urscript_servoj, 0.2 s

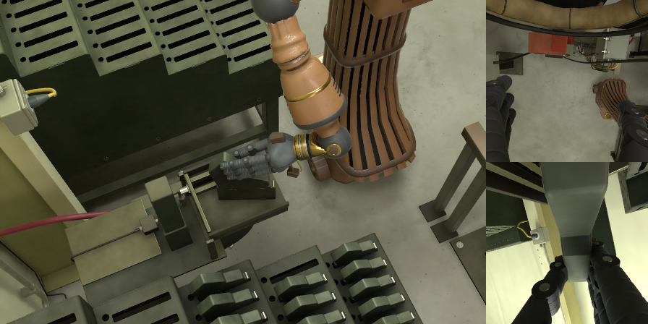R joints -41 133 105 70 -100 69, 403 -665 1298, -35 -90 -28, 90 -40 17, 20, tips 0 -7 154, 23 31 158, 0 31 158, -23 32 158. L joints 21 115 72 -70 108 -107, 359 692 1534, 17 0 -99, 0 -100 0, 126, tips 0 76 145, 23 -74 147, 0 -74 147, -23 -74 147. Torso joints 937. Camera 1061 -843 2698, -41 12 -90, 38 92 -5
servoj([-0.7157, 2.3146, 1.8241, 1.2291, -1.7369, 1.1999]) # right
rq_move(214) # right
set_thumb([0.000, -0.007, 0.154]) # right
set_index([0.023, 0.031, 0.158]) # right
set_middle([0.000, 0.031, 0.158]) # right
set_ring([-0.023, 0.032, 0.158]) # right
servoj([0.3665, 2.0014, 1.2519, -1.2195, 1.8870, -1.8758]) # left
rq_move(0) # left
set_thumb([0.000, 0.076, 0.145]) # left
set_index([0.023, -0.074, 0.147]) # left
set_middle([0.000, -0.074, 0.147]) # left
set_ring([-0.023, -0.074, 0.147]) # left
set_torso([0.937])

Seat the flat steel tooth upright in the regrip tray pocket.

servoj([-0.7535, 2.3344, 1.7191, 1.2636, -1.6642, 0.9716]) # right
rq_move(244) # right
set_thumb([0.000, 0.060, 0.101]) # right
set_index([0.023, -0.031, 0.135]) # right
set_middle([0.000, -0.032, 0.135]) # right
set_ring([-0.023, -0.032, 0.135]) # right
